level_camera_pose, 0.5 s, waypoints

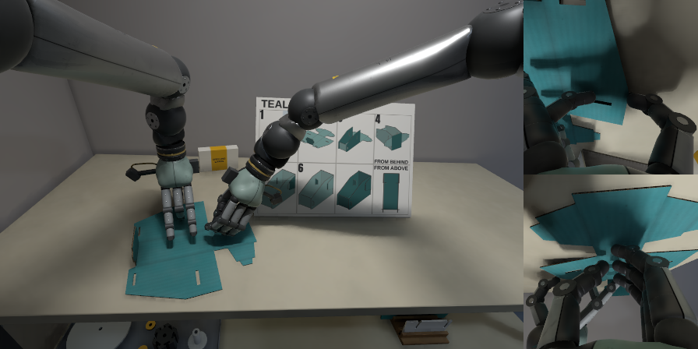R -77 377 404, -54 82 -19, 34 0 -94, 3, tips 0 -11 145, 23 9 147, 0 10 147, -23 10 147. L -180 392 463, 2 100 -4, -32 5 95, 38, tips 0 29 130, 23 -102 130, 0 -26 130, -23 -103 129. Base. Camera 409, 3 52 86, 100 -6 0
R481594351446582481534500406003t500500500i500500500m500500500r500500500 L455598366502600496468505595038t500500500i500500500m500500500r500500500 B500500500

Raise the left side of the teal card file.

R481597351446582481534501406003i500505502 L455595365502600495468505595022t500495498i500498498m500499500
